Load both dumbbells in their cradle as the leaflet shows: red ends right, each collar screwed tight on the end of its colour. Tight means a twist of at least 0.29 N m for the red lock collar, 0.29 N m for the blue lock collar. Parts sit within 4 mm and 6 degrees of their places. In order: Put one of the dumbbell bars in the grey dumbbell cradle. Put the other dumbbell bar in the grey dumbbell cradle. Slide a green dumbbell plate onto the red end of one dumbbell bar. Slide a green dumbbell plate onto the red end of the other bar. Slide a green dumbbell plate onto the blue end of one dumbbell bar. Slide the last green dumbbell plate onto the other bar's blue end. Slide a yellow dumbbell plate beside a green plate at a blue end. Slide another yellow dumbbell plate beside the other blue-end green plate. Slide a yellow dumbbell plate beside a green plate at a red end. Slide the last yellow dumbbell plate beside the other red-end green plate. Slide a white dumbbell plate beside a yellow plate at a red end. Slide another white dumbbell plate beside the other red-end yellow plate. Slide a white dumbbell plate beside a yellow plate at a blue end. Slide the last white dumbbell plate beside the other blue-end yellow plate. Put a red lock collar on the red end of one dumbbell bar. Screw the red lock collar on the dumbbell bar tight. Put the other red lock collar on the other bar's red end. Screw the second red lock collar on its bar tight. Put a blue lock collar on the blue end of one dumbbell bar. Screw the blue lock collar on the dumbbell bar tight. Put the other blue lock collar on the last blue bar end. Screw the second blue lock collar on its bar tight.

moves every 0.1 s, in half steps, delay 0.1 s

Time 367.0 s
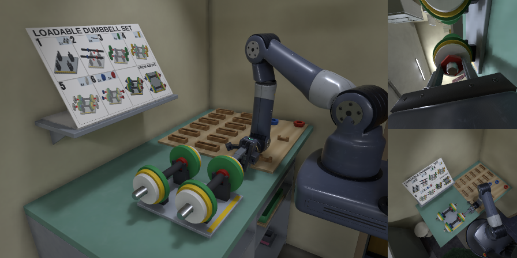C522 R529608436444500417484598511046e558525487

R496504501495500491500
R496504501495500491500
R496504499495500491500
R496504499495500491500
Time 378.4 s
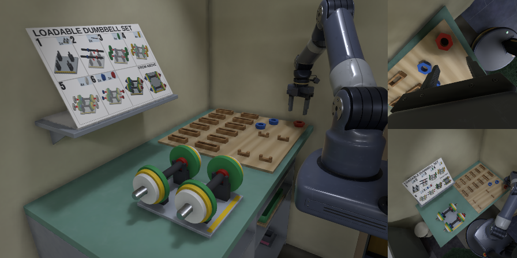C522 R624606558499600500559500419067e614499487

R517528525
R515526520500500498500
R512524516
R508518513
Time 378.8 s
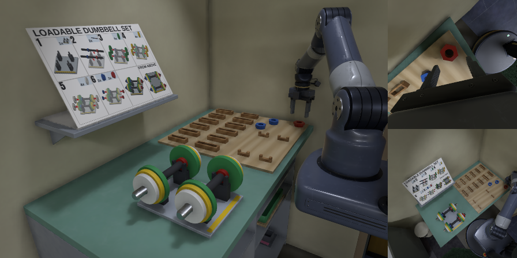C522 R628611563500600499558499419067e616506492

R505512509
R501508506
R500506502
hold
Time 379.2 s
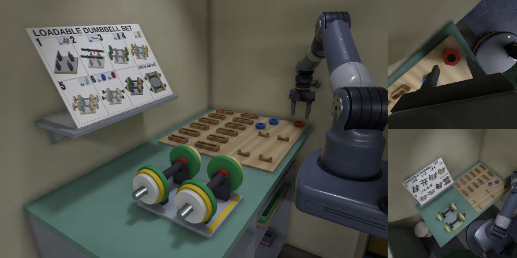C522 R630614565500600500558499419067e617509494

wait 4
R496500499
hold
hold
hold
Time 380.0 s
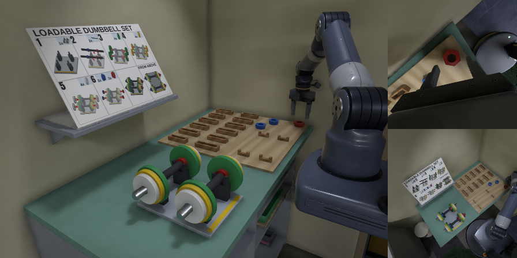C522 R630613565500600500559500419067e617509494

R498506498
R498510498
R498518500
R500526502
R502530502500502500500
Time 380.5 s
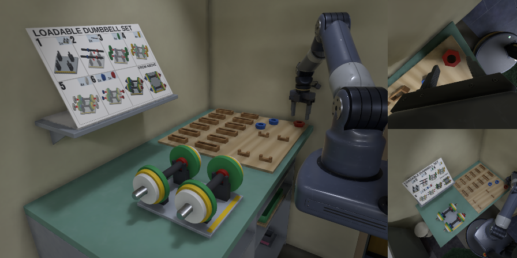C522 R630615565500600500559500419067e617510495

R500530502
R498526502
R498524500
R498522498
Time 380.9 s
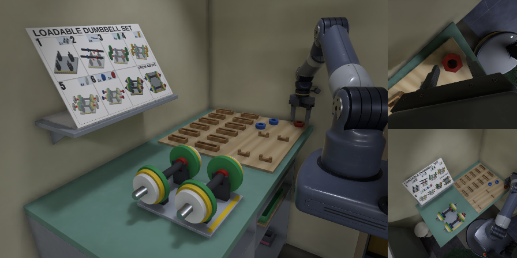C522 R630621566500600500558500418067e618514497

R498518498
R498514500
R498508500
hold
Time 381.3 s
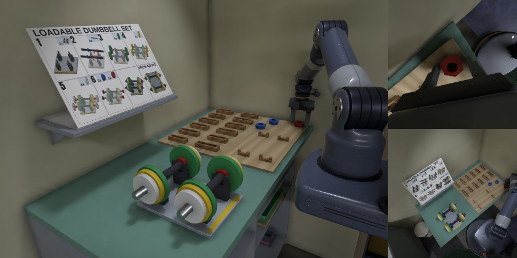C522 R630625566500600500558500418067e618516498

hold
R496502499
hold
R496502499500500500460
R498502498500500500460
R498502498500500500460
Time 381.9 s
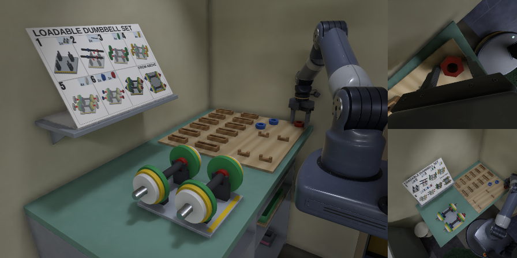C522 R630625566500600500558500418062e618516498

R498502500500500500460
R496502499500500500460
R496502499500500500490
R496502499500500500490
R496502499500500500490
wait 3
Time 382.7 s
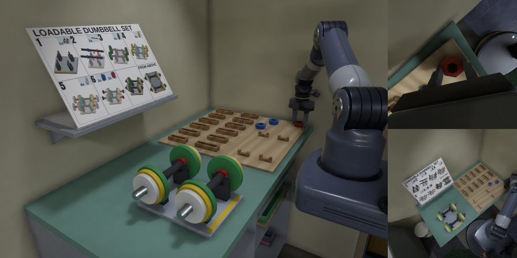C522 R630625566500600500558500418046e618516498

hold
R496498497
R496494497
R496488497
R494482497
R491476495
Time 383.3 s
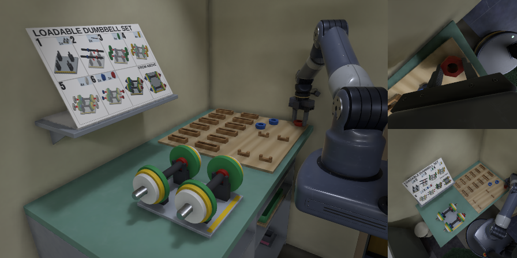C522 R630623565500600500558500418046e618515498

R487468490502498502500
R480464485501496504500
R471460479501492508500
R462458472500490512500
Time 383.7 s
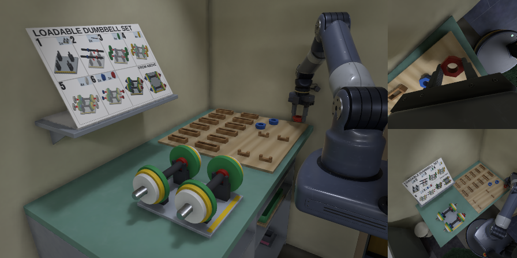C522 R627616563497600500560502420046e617509494

R455458465502486514500
R445460459503484519500
R440462457503482521500
R439468459503478523500
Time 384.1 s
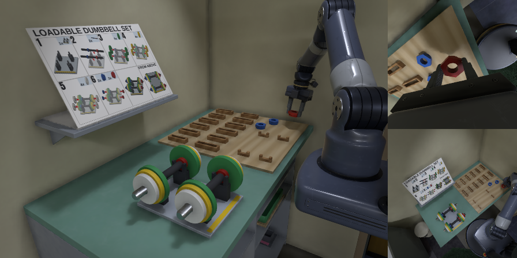C522 R617607555485599502567511427046e615500488

R439474459502476525500
R437482460504478525500
R437486462504478525500
R437490464504476527500
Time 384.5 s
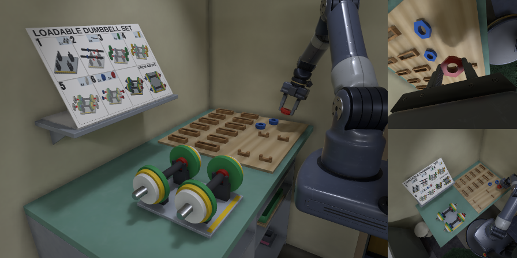C522 R606602548470595501575524438046e614493481

R439494465504476527500
R439496465504474527500
R439494465504474527500
R437494462502476529500
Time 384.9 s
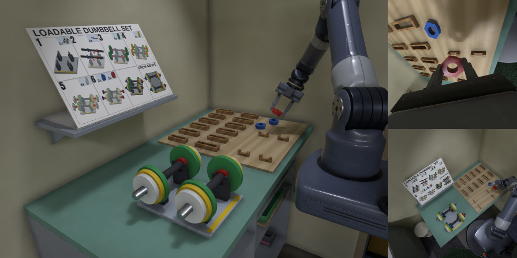C522 R591599539450586496578543456046e613491480

R439494463504476529500
R439496463504476527500
R439494461504476527500
R439494461504474527500
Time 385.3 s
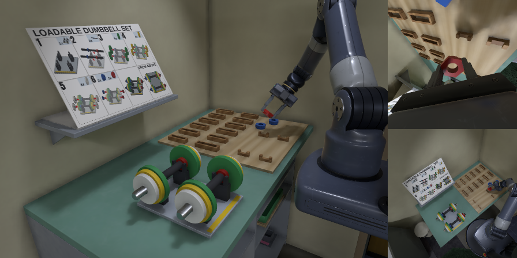C522 R578598531435575487574560471046e611492481

R441494463504474527500
R441494463504476527500
R441494461504476527500
R443494461504476527500
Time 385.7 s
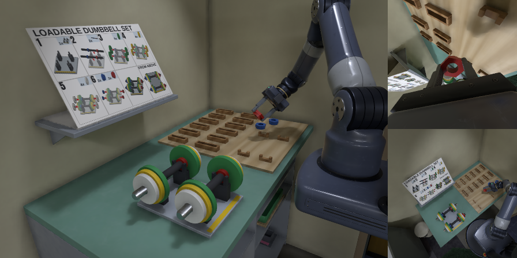C522 R566596523424561476564575487046e608494483

R443494461502476527500
R443492461504476527500
R445492461504476527500
R445492459504476527500
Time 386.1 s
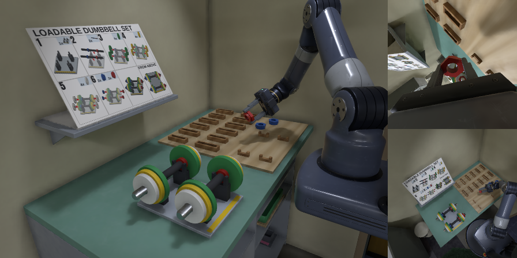C522 R554594514419546463549587500046e603498487

R445492459504476527500
R445494459504474527500
R447496460504476527500
R448498458504478525500
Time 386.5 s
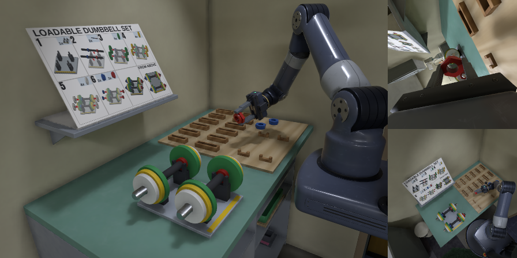C522 R543592505420531449529595510046e596503490

R446500456503478523500
R445502451503478523500
R445506451503480523500
R445510447503482521500
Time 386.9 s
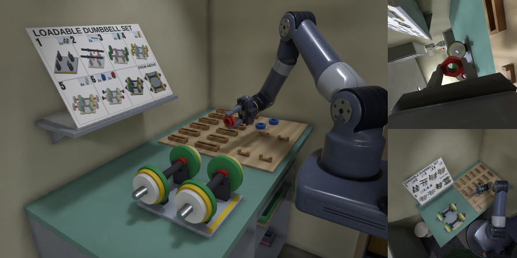C522 R531592495425518437510598516046e586508491

R445512447503482519500
R445514445503482519500
R445514445503484521500
R447514446503484519500
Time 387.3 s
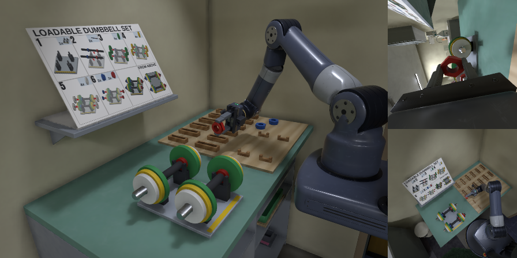C522 R520594484432509427493598519046e575514491

R449514450504484517500
R454520455502486514500
R461524460500488512500
R469526467501492510500
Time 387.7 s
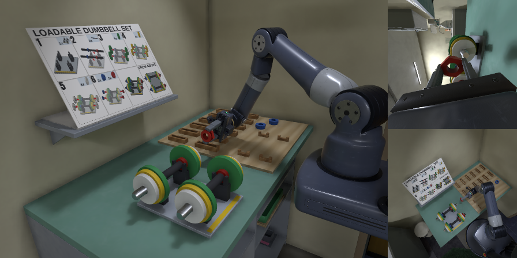C522 R510597473440502420478596519046e564520489

R474528472501494506500
R481530479
R486532484
R490530486500500500500
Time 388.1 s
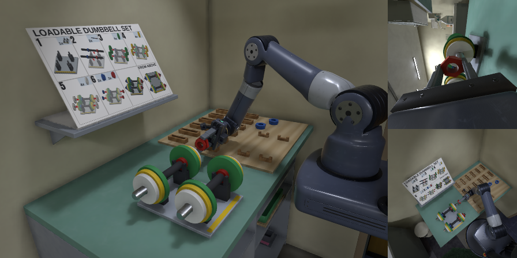C522 R505602468443500418474595519046e557526487

R490524488
R491518493
R493514495
R494510497
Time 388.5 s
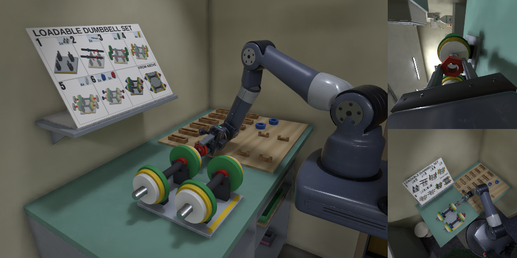C522 R504607465443500418473595518046e555530487

R494506497
hold
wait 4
R498504502
hold
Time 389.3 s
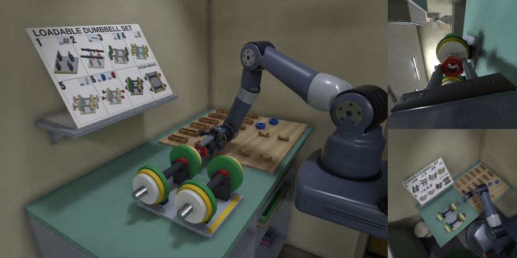C522 R504607465443500418474595519046e554531487

hold
R496504499
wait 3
R496504499
R494504497
R493504495500500502500
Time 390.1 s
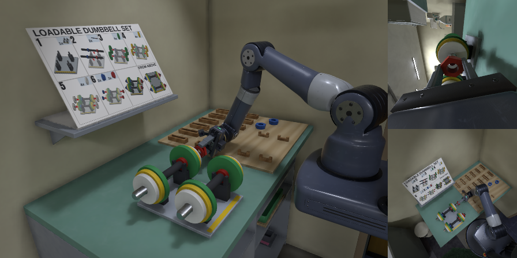C522 R503608465443500418474595519046e554531487

R493504495
R493504495
R493504493
R493504493
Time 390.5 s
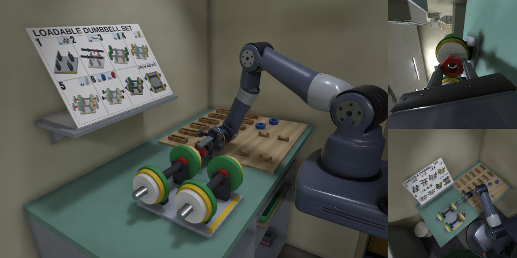C522 R502608464443500418473594519046e553531487

R493502493
R493502493
R491504491
R491504493
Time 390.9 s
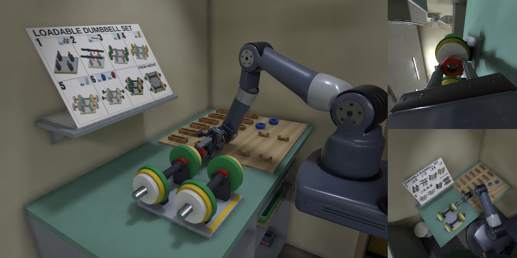C522 R502608463443500418473594519046e552531486

R493504493
R493504493
R491504493
R491504493
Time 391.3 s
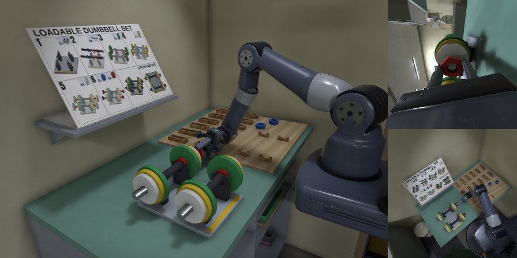C522 R500608461443499418473594518046e551531485

R493504493
R493504493
R493506493
R491506493
